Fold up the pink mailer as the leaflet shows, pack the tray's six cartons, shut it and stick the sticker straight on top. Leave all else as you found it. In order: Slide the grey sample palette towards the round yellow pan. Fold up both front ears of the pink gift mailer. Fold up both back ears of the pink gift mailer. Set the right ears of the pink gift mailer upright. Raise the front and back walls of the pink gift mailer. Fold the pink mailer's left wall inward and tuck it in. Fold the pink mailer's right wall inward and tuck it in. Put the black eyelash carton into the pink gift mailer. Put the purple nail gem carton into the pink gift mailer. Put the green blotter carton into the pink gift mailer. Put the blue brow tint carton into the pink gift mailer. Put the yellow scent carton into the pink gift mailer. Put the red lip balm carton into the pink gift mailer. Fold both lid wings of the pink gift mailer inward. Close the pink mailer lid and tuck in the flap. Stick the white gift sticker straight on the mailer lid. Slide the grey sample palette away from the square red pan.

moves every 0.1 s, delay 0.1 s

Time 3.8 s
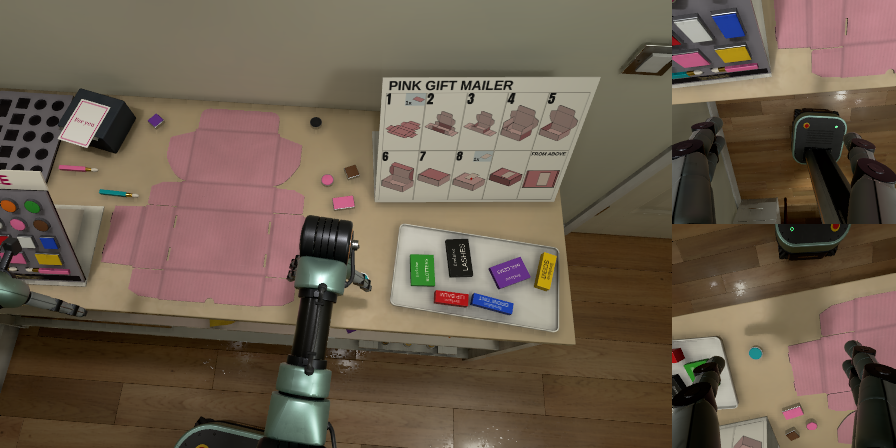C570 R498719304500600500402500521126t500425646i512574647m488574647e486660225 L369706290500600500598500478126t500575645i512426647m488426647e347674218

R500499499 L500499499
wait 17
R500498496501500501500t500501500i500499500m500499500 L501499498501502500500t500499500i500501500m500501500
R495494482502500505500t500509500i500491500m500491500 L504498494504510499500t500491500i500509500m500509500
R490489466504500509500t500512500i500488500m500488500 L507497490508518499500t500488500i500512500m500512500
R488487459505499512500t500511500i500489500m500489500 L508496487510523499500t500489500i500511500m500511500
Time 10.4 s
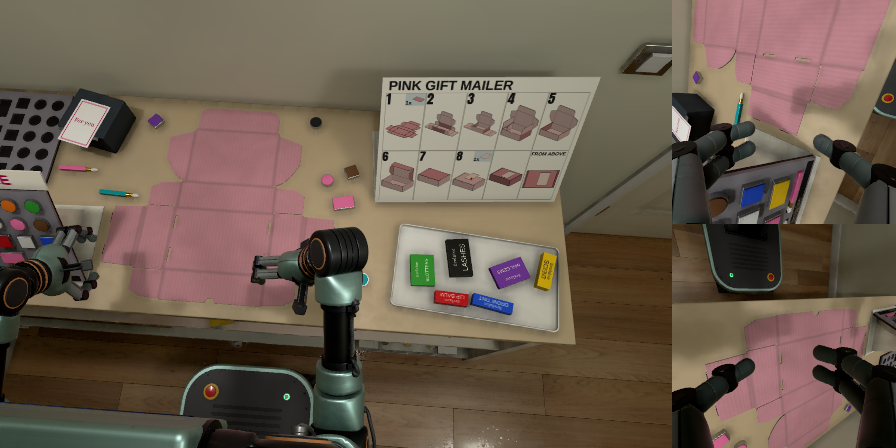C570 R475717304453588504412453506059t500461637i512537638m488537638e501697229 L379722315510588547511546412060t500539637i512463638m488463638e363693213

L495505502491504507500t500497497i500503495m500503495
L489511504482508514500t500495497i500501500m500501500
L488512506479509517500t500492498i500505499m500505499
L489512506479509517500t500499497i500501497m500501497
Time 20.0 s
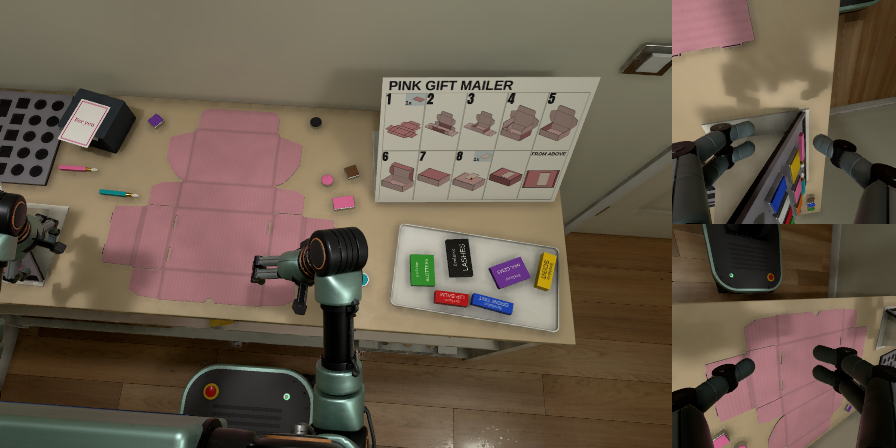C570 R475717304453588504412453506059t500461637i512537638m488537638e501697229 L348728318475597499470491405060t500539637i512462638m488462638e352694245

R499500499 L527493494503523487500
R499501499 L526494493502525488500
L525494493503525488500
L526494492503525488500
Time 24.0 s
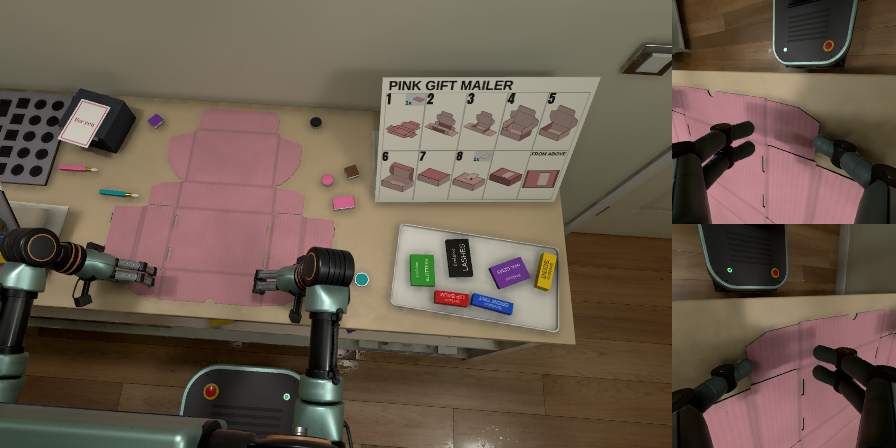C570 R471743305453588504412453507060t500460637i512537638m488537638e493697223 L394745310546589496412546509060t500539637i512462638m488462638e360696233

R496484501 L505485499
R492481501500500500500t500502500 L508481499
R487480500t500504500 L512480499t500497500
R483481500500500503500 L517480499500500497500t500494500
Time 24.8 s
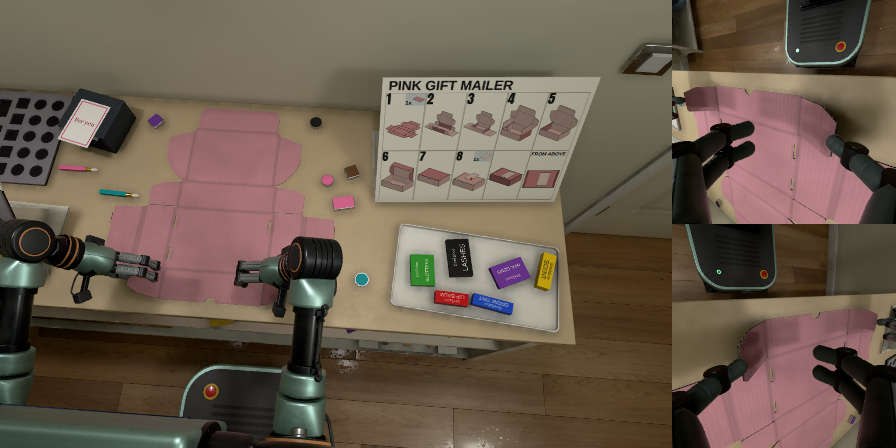C570 R463729306450586505414449507065t500455636i512537638m488537638e485697226 L402731310550586497414550508076t500555638i512462638m488462638e366697235

R473512504501500519500t500503502 L531511498498500481500t500487499
R480511502501500517500t500497501 L522511498499500482500t500501500
R483517499502500516500 L516516497499500484500t500505500
R488522497501500511500t500496500 L510521497500500490500
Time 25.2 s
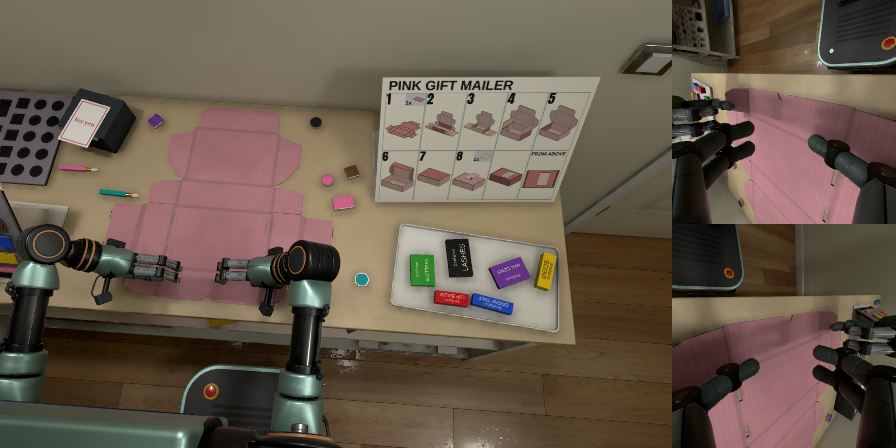C570 R451733307430572505429430507055t500465637i512537638m488537638e484697225 L415734309570571494429570507055t500534637i512462638m488462638e368697233

R495521499 L505520500
R505504507500500499500 L499503507500500500500
R512486515501500497500 L493485516500499503500
R510484528500500497500 L495484530
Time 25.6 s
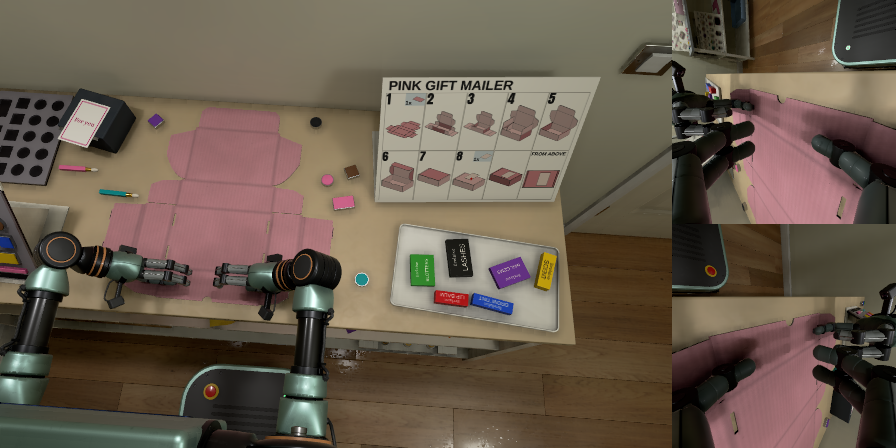C570 R449739308424565505435424506059t500462637i512537638m488537638e487697225 L417740310576565493435576507059t500538637i512462638m488462638e368697234

R505491536 L501492537
R502496527 L502496527
R501499509 L501499509
hold
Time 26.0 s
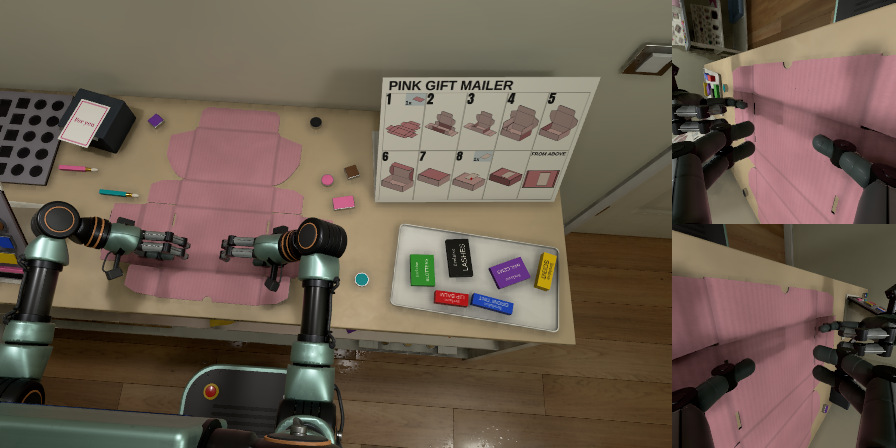C570 R452735321426567505433426506059t500461637i512537638m488537638e489697238 L417736323574566494434575506059t500538637i512462638m488462638e368697247

hold
hold
hold
R500500501 L500500502
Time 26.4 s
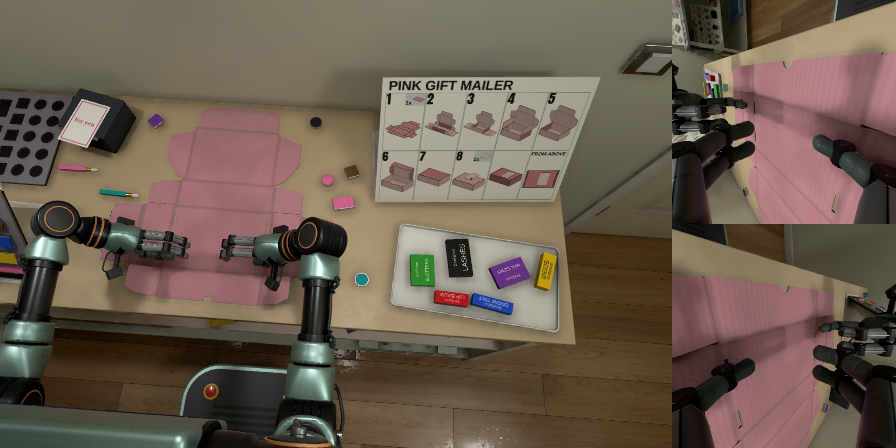C570 R452735320426567505433426506059t500461637i512537638m488537638e489697237 L417736322574567494434575506059t500538637i512462638m488462638e368697246

R500500501
hold
hold
hold
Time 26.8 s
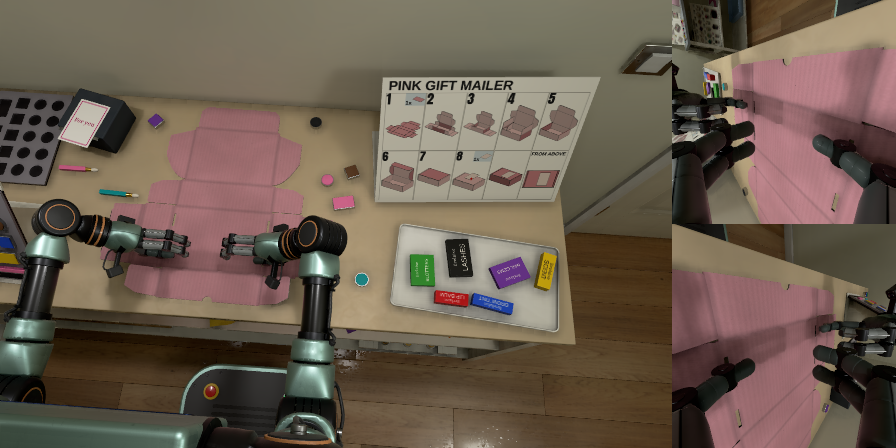C570 R452735321426567505433426506059t500461637i512537638m488537638e489697238 L417736323574567494434575506059t500538637i512462638m488462638e368696247

hold
R516500487500501493500t500506495i500492492m500492492 L480499491501501508500t500495495i500508492m500509492
R532501475500501486500t500512493i500488493m500488493 L459499482502501515500t500488492i500512492m500512492
R539501470499500483500 L450499477502501517500t500489494i500511494m500511494
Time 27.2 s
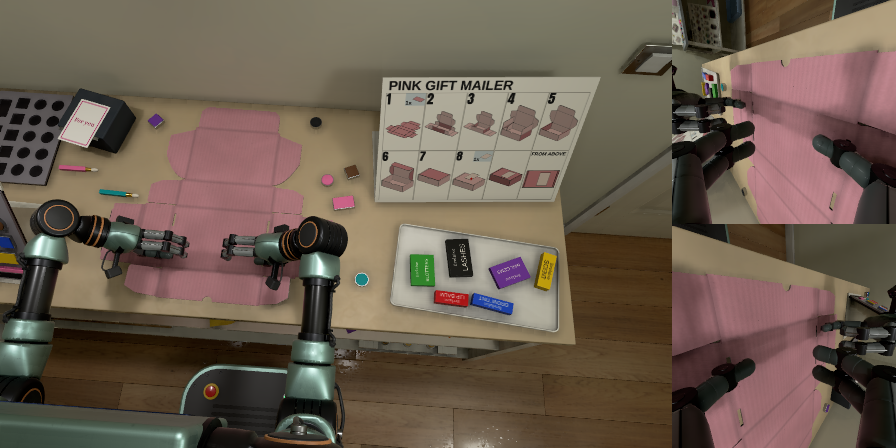C570 R454735319429570506430428507056t500463636i512535637m488535637e490697236 L414737322572570494431572507056t500537636i512464637m488464637e367697246

R538502473499500483500t500507496i500498498m500498498 L452500479501500517500i500502498m500502498
R535508477499500485500t500500501i500499499m500499499 L458506483501500515500t500498500i500501500m500501500
R529515482499501488500t500495504i500496498m500496498 L466514486501501512500t500507505i500502499m500502499
R516522489t500492503i500498500m500498500 L481521492t500509504i500503500m500502500
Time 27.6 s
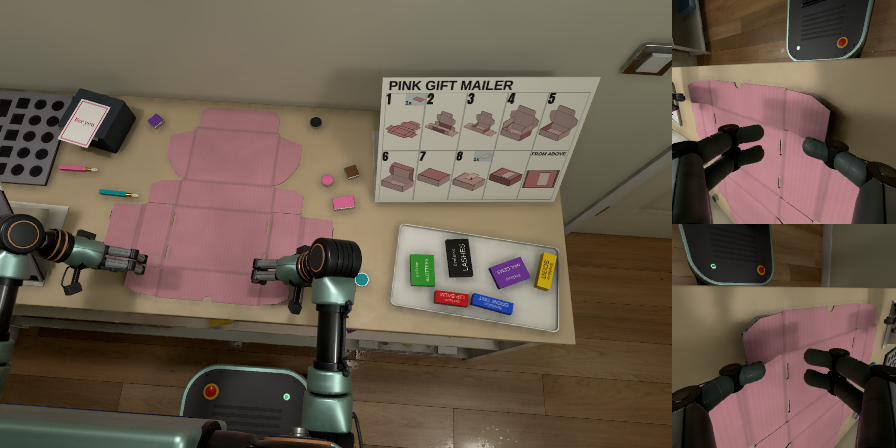C570 R471737307447585505415447508037t500473630i512527631m488527631e497697225 L393738314553585496415553509037t500527630i512473631m488473631e353695237

R504523495t500503498 L494524496t500498499i500502500
R496518498t500511494i500498499m500498499 L504518499t500494496
R490509500500500501500t500501497i500500501m500500501 L510509499500500499500
R486506500t500501500i500499500m500499500 L514505499t500497499
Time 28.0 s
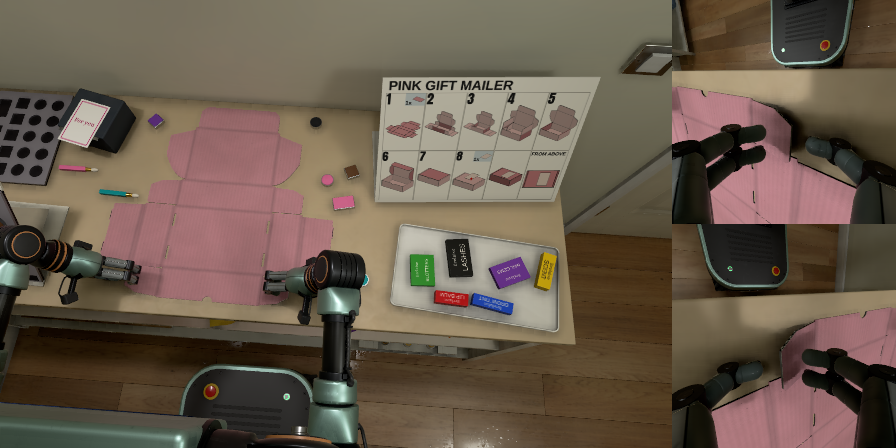C570 R475746305452588505413452509035t500473630i512525630m488525630e498697222 L388746312548588496413548510037t500528631i512475631m488475631e352694235

R486504501500500502500i500501501m500501501 L514504499499499498500
R489505501 L511504499
R494505500t500500502
Rt500500502
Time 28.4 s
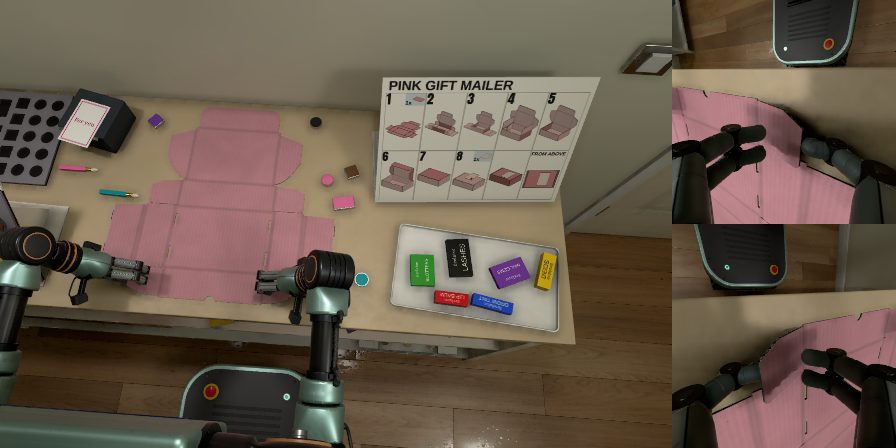C570 R471746305453588506412453508034t500474629i512525631m488525631e493697223 L392746312548588496413548509034t500526629i512475631m488475631e357696235

hold
Rt500505501i500495500m500495500 L503504499499500498500
R498504500500499504500t500506501 L502504499500500504500
R499503501t500505500i500495500m500495500 L501505499500500511500t500500501
R501502501t500503501i500495500m500495500 L500504499501499515500
